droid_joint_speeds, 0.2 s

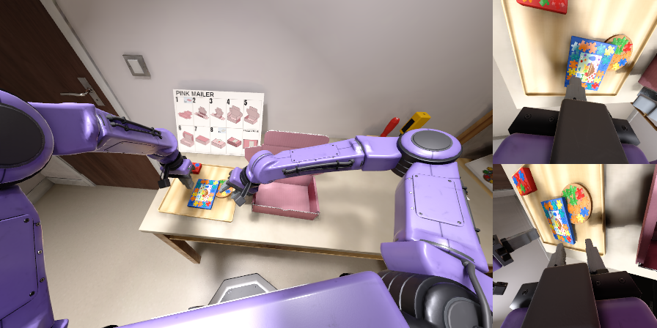R joints 102 42 68 122 -85 -45 113, 441 -2 100, 20 54 -81, -28 -76 -58, 40. L joints 140 -4 8 99 23 -50 -6, 504 142 88, -6 -15 -99, -34 -92 17, 0. Torso joints 711. Base. Camera 126 -13 623, 63 -11 -77, -17 -99 0

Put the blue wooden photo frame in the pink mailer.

[-0.25, -0.24, -0.01, -0.19, -0.51, 0.39, 0.18, 0.57, -0.16, 0.01, -0.17, -0.04, -0.14, 0.17, -0.13, 1.00, 0.000, 0.000, 0.000, 0.00]
